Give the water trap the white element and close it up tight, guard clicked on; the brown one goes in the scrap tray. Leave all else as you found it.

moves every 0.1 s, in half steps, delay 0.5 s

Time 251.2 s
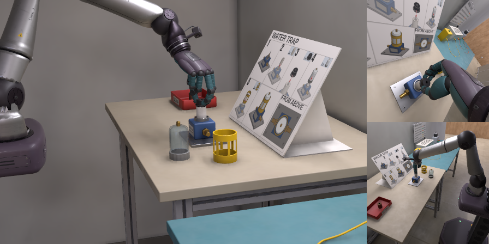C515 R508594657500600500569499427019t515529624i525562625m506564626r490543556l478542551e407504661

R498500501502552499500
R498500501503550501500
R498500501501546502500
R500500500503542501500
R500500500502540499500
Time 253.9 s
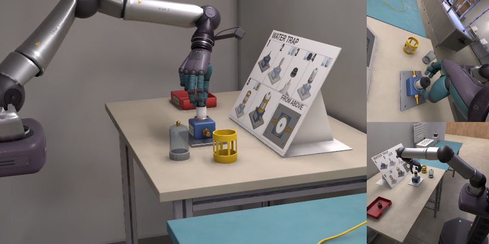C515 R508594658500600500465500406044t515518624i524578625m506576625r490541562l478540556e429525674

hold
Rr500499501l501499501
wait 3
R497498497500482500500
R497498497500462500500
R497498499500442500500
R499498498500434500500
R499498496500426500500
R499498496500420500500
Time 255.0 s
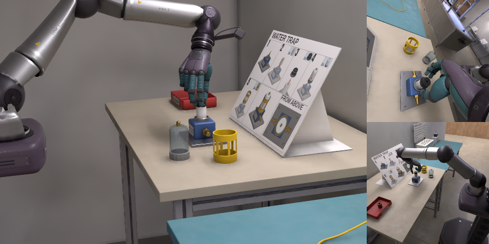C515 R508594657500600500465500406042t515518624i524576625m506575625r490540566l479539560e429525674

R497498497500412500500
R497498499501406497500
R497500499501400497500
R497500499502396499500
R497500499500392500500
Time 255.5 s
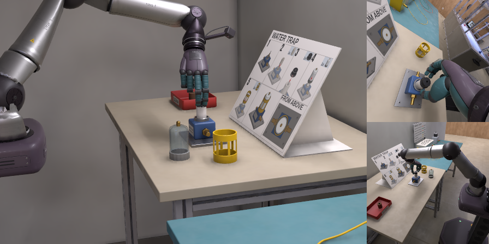C515 R508594657499600500506500400042t515518624i524576625m506575625r490540566l479539560e420517673

R499498496502390499500
R499498496501400497500
R499496496501414497500
R499496496501424497500
R499496496502428499500
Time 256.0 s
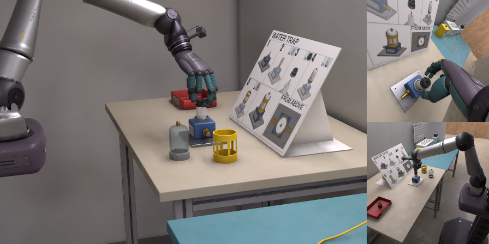C515 R508594657499600500572501431042t515518624i524576625m506575625r490540566l479539560e407504661

R500496494502430499500
R500496496502430499500
R501496497502428499500
R499496498503418501500
R499496498503408501500
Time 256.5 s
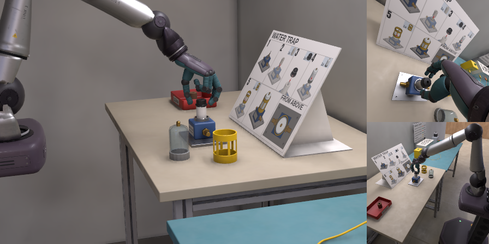C515 R508594658499600499600501498042t515518624i524576625m506575625r490540566l479539560e406496640

R499496498504396500500
R499496498504390500500
R499496496505388502500
R500496496503390503500
R499496496503394503500
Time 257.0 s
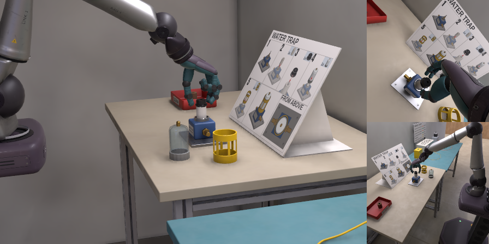C515 R508594657500600498585501552042t515518624i524576625m506575625r490540566l479539560e413497621

R499498498503398501500
R497498499501404502500
R497500499501410502500
R499500496499418503500
R499500496499424503500
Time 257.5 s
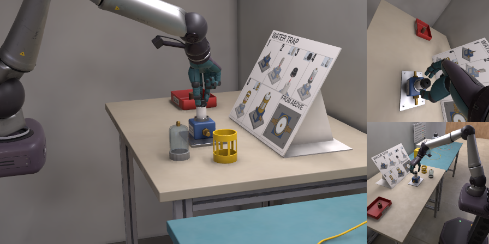C515 R508594657501600499519501598042t515518624i524576625m506575625r490540566l479539560e429507605

R499498498499432503500
R497498499501440502500
R497498499501460502500
hold
R497498499498494501500
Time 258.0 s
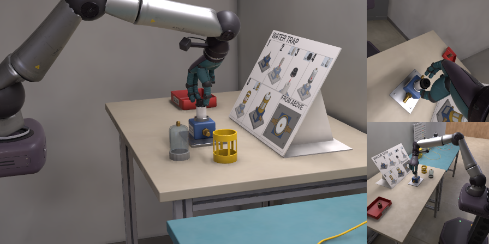C515 R508593657501600500448500585042t515518624i524576625m506575625r490540566l479539560e445521605

hold
hold
Rt500503500i500497500m500497500
Rt500505500i500496500m500496500
Ri500496500m500496500
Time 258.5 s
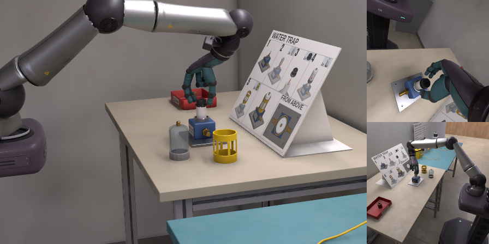C515 R508593657500600501419499558042t515518624i524576625m506575625r490540566l479539560e452529610

Rt500504500i500496500m500496500
Rt500504500i500496500m500496500
Ri500496500m500496500
Rt500504500i500496500m500496500
Rt500504500i500496500m500496500
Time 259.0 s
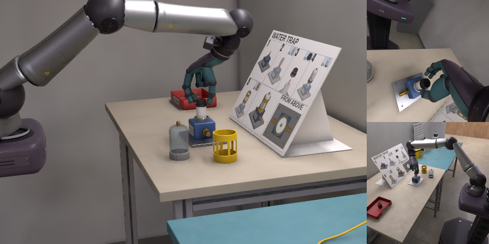C515 R508593657500600500418500558038t515520624i524573625m506573625r490540566l479539560e453529611

Rt500504500i500496500m500496500
Rt500499500i500496500m501495500
Ri500496500m501500500
Ri500495500
Rt500506499i500499500m500497499
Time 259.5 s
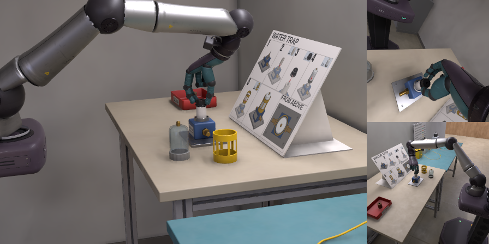C515 R508593657500600500418500558027t515525624i524567625m506567625r490540566l479539560e453529611

Rt501517496i499494498m499491497r500501498l500500498
Rt502522494i498492497m499489496r500500497
Rt502521494i498491497m499489496l501500497
Rt502522493i498490496m499488495r500500497
Rr500500497l501501497
Rr500500497
Rr500500497l500500498
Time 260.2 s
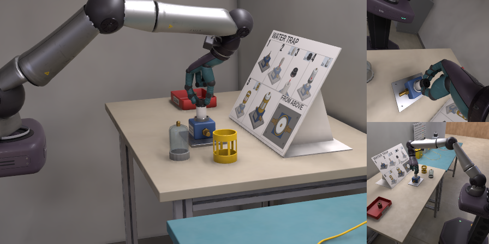C515 R508593657500600500418500558022t515527624i524562626m507564626r490540566l479539559e453529611

Rr500500497l500500498
R498500501500510500500
R498500501500520500500
R498500501500530500500t501521493r500501498l500501498
R497500499500536500500
R499500498499540498500t501523493m500487495
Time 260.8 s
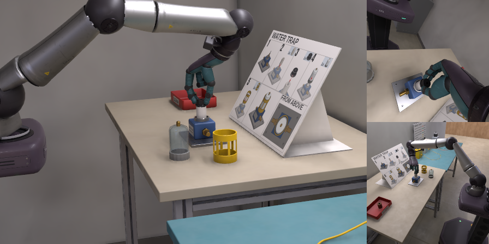C515 R508593657499600500418500558020t515528624i524562625m505564626r490540560l479540554e453529611

R500500500499544498500t502521493i499491497m500488495r499501499l500501499
R500500500501546497500
R499500498502548499500t503524492i498490497m500486494r499502499
R499500498500550500500t503527490i498488496m500484493
R499500498500554500500
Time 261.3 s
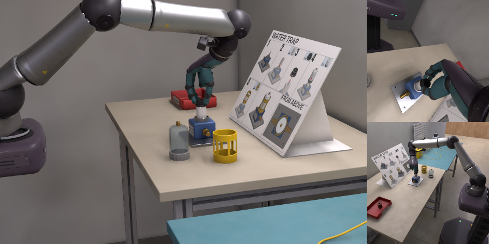C515 R508593657499600500428499570020t514528624i523562625m505564625r490541557l479541552e450526608

R499500498499556498500
R499500498499558498500t504529489i497487496m498482492
R499500498500560500500
R499500498500564500500t504526490i497489496m499483492
R501500497499566498500t504529489i498487495m500482492
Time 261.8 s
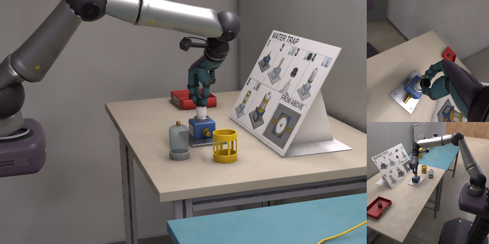C515 R508593657499600500458500591020t514528624i524562625m506565626r490542556l478542551e443520604

R501500497499566498500
R501500497497568499500m499482491
R499500498498570501500
R499500496500572500500
R499500496499572498500
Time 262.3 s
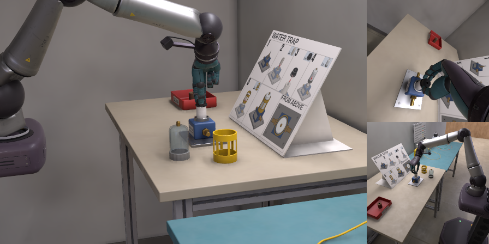C515 R508593657499600501502499600020t514529624i524562625m505565626r490543556l478542551e433511603

R499500496499574498500
R499500498498574501500
R499500496498574501500
R497500497498574501500
R497500497498574501500
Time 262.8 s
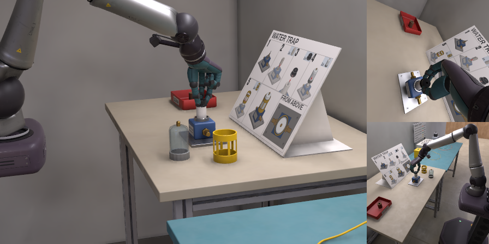C515 R508593657499600500553500585020t514529624i525561625m507565626r490543556l478542551e421502609

R497502497500572500500
R497502497500572500500
R497502497498572501500
R497502497498574501500
R497500497498576501500
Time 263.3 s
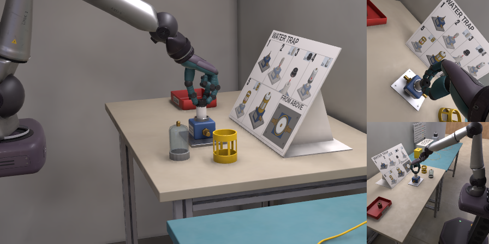C515 R508594657500600500591500542020t514529624i525561625m507565626r490543556l478542551e411496623

R497500497498574501500
R497502497497574503500
R497500497499572503500t505529489i497487495m499481491
R495500498499570503500
R496500500498568501500
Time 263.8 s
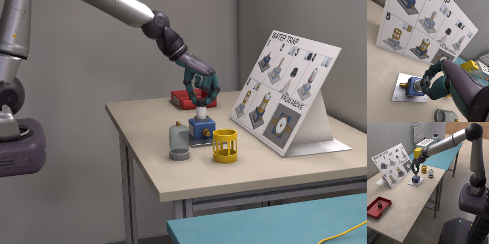C515 R508594657500600501599500486020t514529624i525561625m507565626r490543556l478542551e406496642

R496500500498566501500
R496500501500564500500
R496500500501562502500
R497500499501560502500
R497500499501558502500
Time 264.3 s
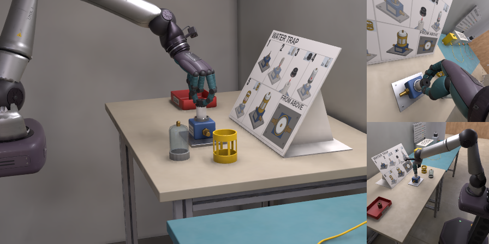C515 R508594657500600500576500435020t514529624i524562625m507565626r490543556l478542551e407502658

R497500499503554501500
R497500499503552501500
R497500499501548502500
R498500501500546500500
R498500501500544500500
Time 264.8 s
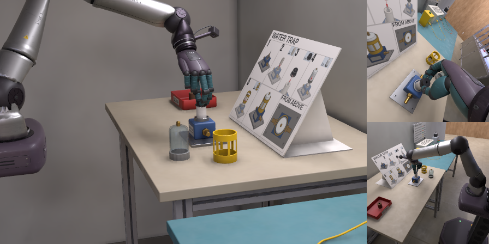C515 R508594657500600499535499406020t515529624i524562625m507565626r490543556l478542551e413511669

R497500499502542499500
R497500499503538501500t505528489m498480490
R498500501503534501500
R498500501502526499500
R498500501502514499500
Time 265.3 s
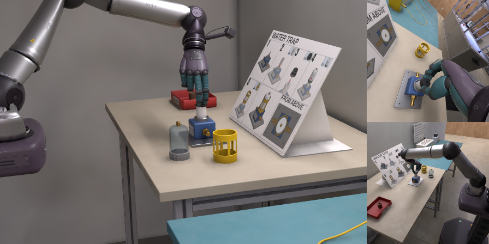C515 R508594657500600499496499400020t515529624i524562625m507565626r490543556l478542551e422519673

hold
hold
Rt504527490i497487495m498481490
Rt502513496i498494498m499490496
Rt500499500i501500500m501500500
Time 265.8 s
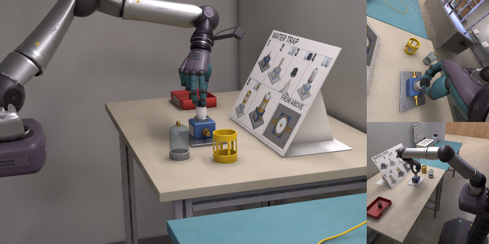C515 R508594657500600499467499406020t516529624i524562625m507565626r490543556l478542551e429524674

Rt499498500i501502500m501503500
Rt499496500i500504500m501505500
Rt499489500i500511500m500511500r500499502l500499502
Rt499490500i500512499m499510499r500499504l500499503
Rt499494500i499509499m499506499r501497505l501497504
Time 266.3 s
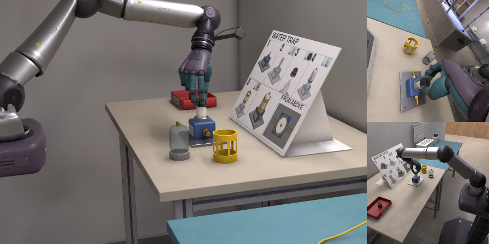C515 R508594657500600499465499406020t517529624i524563625m506565626r490543556l478542551e429525674

Ri499502500m499501500r500499506l501499505
Rm500499500r500500504
Rr500501503l500500503
Rr500500502
Rr500500502l500500502
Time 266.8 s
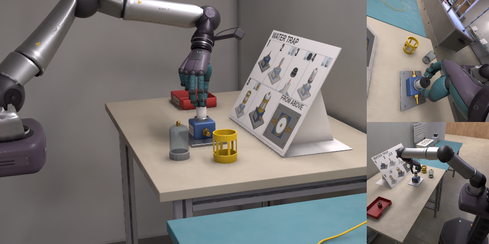C515 R508594658500600500465500406039t516520624i525573625m507575626r490542558l478541552e429525674

hold
Rr500500501
hold
hold
hold
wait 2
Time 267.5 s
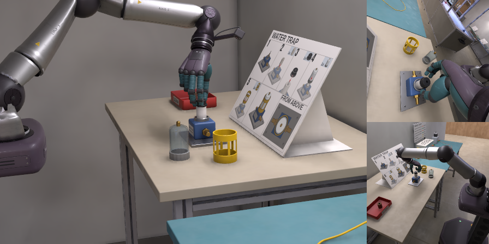C515 R508594657500600500465500406042t515518624i524575625m506576625r490541566l478540559e429525674

R499498496500482500500
R499500496500460500500
R497498499500442500500
R497498497500434500500
R497498497500426500500
R497498497500420500500
R497498499500412500500
R499498498501408497500
R499498498501402497500
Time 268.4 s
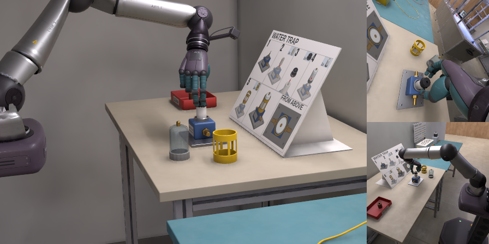C515 R508594657500600500490500401042t515518624i524575625m506576625r490541566l478540559e424521674

R497498497502396499500
R497498497500390500500
R497498497500390500500
R497498499501400497500
R499498498501414497500
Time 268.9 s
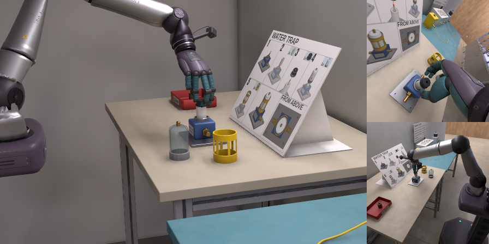C515 R508594657500600500553500415042t515518624i524575625m506576625r490541566l478540559e412509667

R499498496501424497500
R500496496502428499500
R500496496502430499500
R500496496502430499500
R500496496503428501500
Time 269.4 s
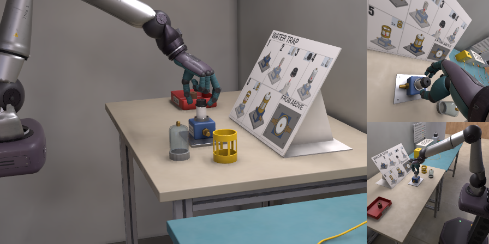C515 R508594657499600499598501481042t515518624i524575625m506576625r490541566l478540559e405498647

R501496497503418501500
R501496497504408500500
R502496499504398500500
R499496498504390500500
R499496498505388502500
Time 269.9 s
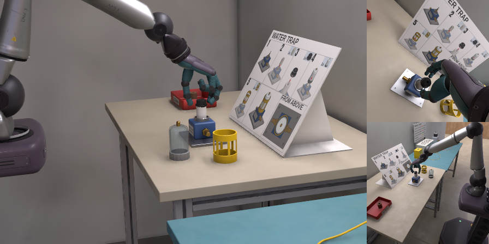C515 R508594657500600498593501536042t515518624i524575625m506576625r490541566l478540559e409496628

R499498496503390503500
R499498496503394503500
R499498496501398502500
R499498496501404502500
R499498498501410502500
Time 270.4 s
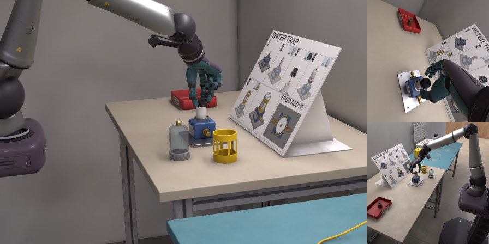C515 R508594657501600498543501590042t515518624i524575625m506576625r490541566l478540559e421502609

R499498498501418504500
R499498496499426503500
R497500497499434503500
R497500499499440503500
R498500501501458502500
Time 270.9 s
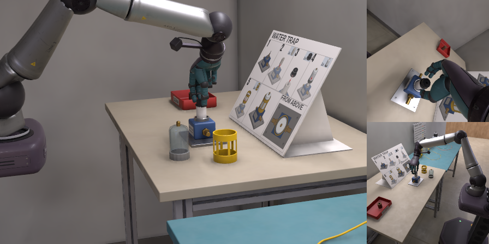C515 R508594657501600500465501594042t515518624i524575625m506576625r490541566l478540559e440516603

hold
R497498497500494500500
hold
hold
Rt500503500i500497500m500497500
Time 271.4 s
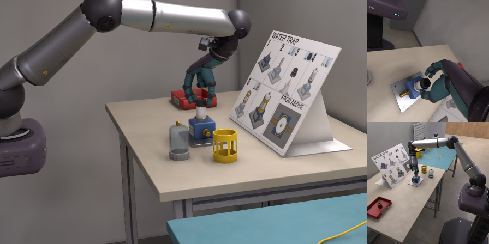C515 R508594657500600500422500562042t515518624i524575625m506576625r490541566l478540559e451527608

Rt500504500i500495500m500495500
R498500501t500504500
Rt500504500i500495500m500495500
Rt500503500i500495500m500495500
Rt500503500i500495500m500495500
Rt500503500i500495500m500495500
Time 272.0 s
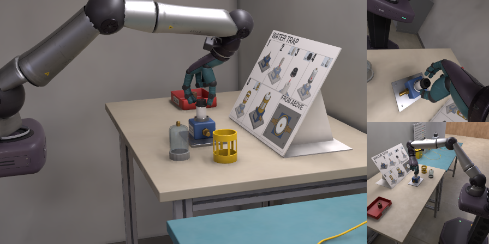C515 R508594657500600500418500558040t515519624i524574625m506574625r490541566l478540559e453529610

Rt500504500i500495500m500495500
Ri500495500m500495500
Rt500499500i500495500m500498500
Rt500504499i499498499m500498499
Rt501516496i498494498m499493497r500500498l501500499
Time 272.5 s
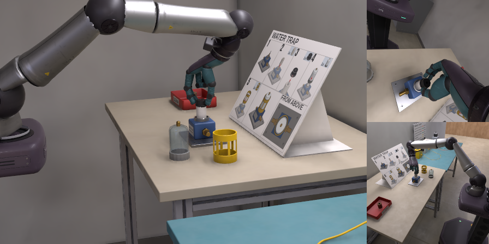C515 R508594657500600500418500558027t515524624i524566625m506566625r490541566l478540559e453529610

Rt502524493i498491496m499490495r500500497l501500497
R499498498t502522493
Rt502522493i499489496m500488495r500500497
Ri498490497r500500497l500500498
Rm500487495l500500498
Ri498489497r500500497l500501498
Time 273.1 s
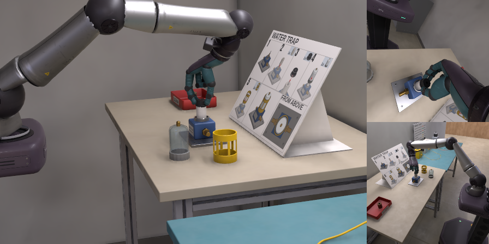C515 R508594657500600500418500558021t515527624i524562625m506564625r490541565l479540559e453529610

hold
Rt502523492m500486494r500501497l500501498
Rl500501498
R497498499499510498500i498489496r500501498
R497498497497520499500t502524492i498488496r500501498l500501498
R497498497500530500500
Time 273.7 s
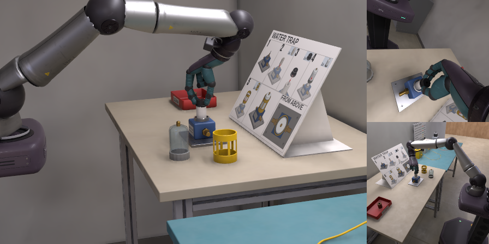C515 R508594657500600501418499558020t515528624i524562625m506564626r490540560l479540554e453529610

R499498498500536500500t504527491m499484493r499501499
R499498498500540500500t505530489i497487495m498483492r499501499
R497498499500542500500t506530489
R497498499500546500500m499482492
R497498499499548498500i497486495
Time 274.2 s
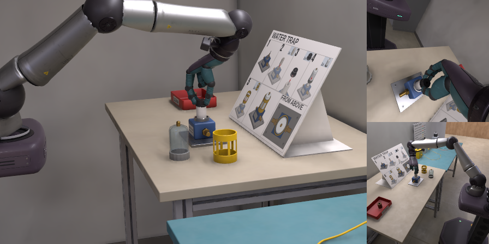C515 R508594657500600500423500564020t514528624i525561625m507564626r490542557l478542551e452528609

R497498499499552498500
R497498497499554498500
R497498497500556500500e456460497
R497498497500558500500
R497498499500560500500
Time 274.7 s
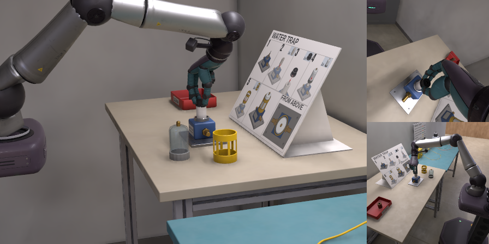C515 R508594657499600500447499585019t514528624i524561625m506564626r490543556l478542551e447523605

R497498499498564501500
R497498499498566501500
R497498499498568501500t507529488m499482491
R497498499500568500500
R497500499500570500500
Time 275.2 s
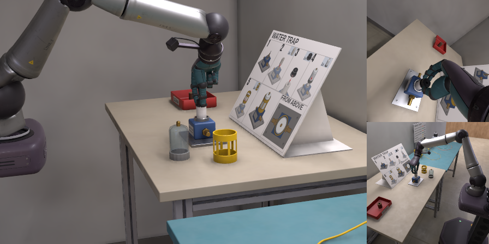C515 R508594657500600501487499599020t514528624i524561625m506564626r490543556l478542551e437514603

R497500499499572498500
R496500500498572501500
R496498500498574501500
R496500500498574501500
R496500500498576501500
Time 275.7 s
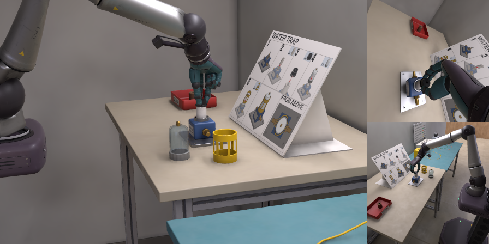C515 R508594657500600501538500592020t515528624i525562625m506564626r490543556l478542551e426505606

R496500500498576501500
R496500500500574500500
R496500500500570500500
R496500500498570501500t503529489i497484494
R496500501498572501500
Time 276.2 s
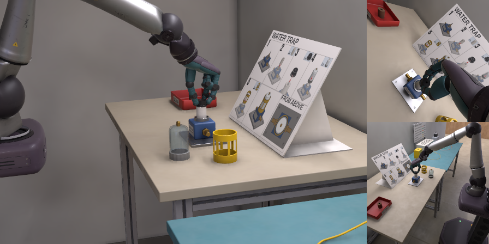C515 R508594657500600500582500557020t516528624i525562626m506564626r490543556l478542551e415498617

R496500501498576501500
R496500501498576501500
R496500501498574501500
R496500501498572501500
R498498501498572501500
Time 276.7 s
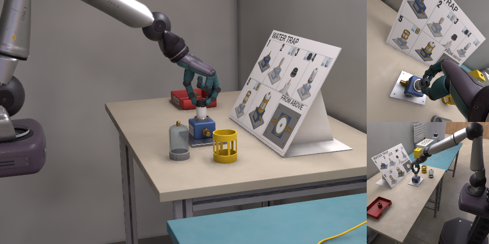C515 R508594657500600501600500504020t516528624i525562626m506564626r490543556l478542551e407496635

R498498501499570503500
R498498501501568502500
R496500501501566502500
R496500501500564500500
R496500501500564500500
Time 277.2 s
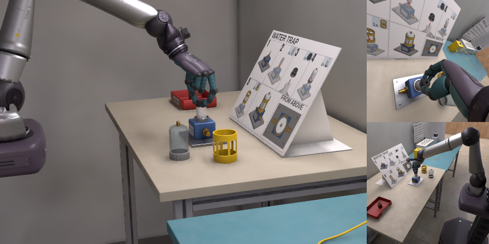C515 R508594657501600500586499449019t516528624i525562625m506564626r490543556l478542551e405500653

R498500501501560502500
R498498501501558502500
R498498501501556502500
R498498501500552500500
R498498501500550500500
